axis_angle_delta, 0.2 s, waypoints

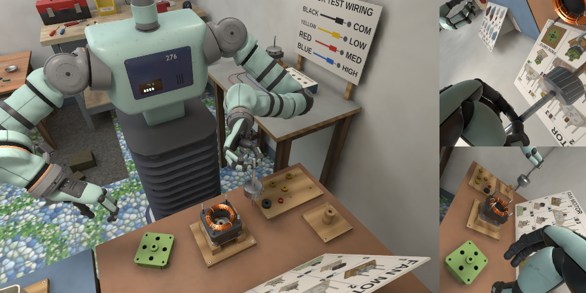R 424 -250 201, 0 0 -100, 49 87 0, 30, tips 13 18 104, 20 61 105, 5 61 105. L 505 71 261, 98 17 -14, -17 99 0, 0, tips 16 -30 90, 16 -45 92, 5 -37 53. Base. Camera 833 -146 664, -69 30 -66, 43 90 -5

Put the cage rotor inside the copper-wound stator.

right position: 0.0 0.1 0.0; rotation: 0.22 -0.12 0.97 0.2; gripper: 3.1; thumb: 0.0 0.0 0.0; index: -0.1 0.0 -0.1; middle: 0.0 0.1 0.0
left position: -1.2 -3.5 0.4; rotation: 0.22 0.96 -0.16 0.6; thumb: 0.1 -1.2 -0.7; index: 0.3 1.1 -0.8; middle: 0.0 0.0 0.0
base: 0.0 0.0 0.0
